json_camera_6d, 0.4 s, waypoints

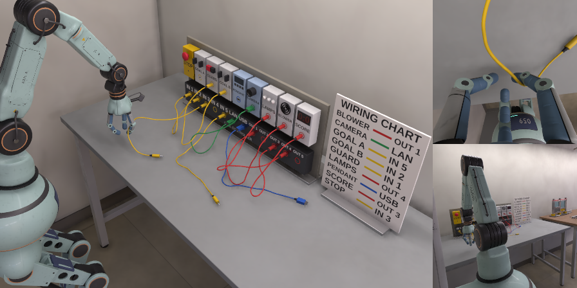R -359 -56 1743, 2 81 59, 2 59 -81, 28, tips 0 -22 146, 19 11 147, -19 11 146. Base. Camera 1044, -1 -81 -59
{"arm": {"position": [-0.359, -0.056, 1.743], "rotation": [1.000, -0.025, 0.001, 0.015, 0.589, -0.808], "gripper": 0.028, "thumb": [0.000, -0.022, 0.146], "index": [0.019, 0.011, 0.147], "middle": [-0.019, 0.011, 0.146]}, "base": [0.000, 0.000, 0.000]}

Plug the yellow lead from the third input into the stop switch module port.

{"arm": {"position": [-0.330, -0.055, 1.723], "rotation": [0.935, -0.352, -0.034, 0.191, 0.585, -0.788], "gripper": 0.019, "thumb": [0.000, -0.017, 0.147], "index": [0.015, 0.009, 0.147], "middle": [-0.015, 0.009, 0.147]}, "base": [0.000, 0.000, 0.000]}
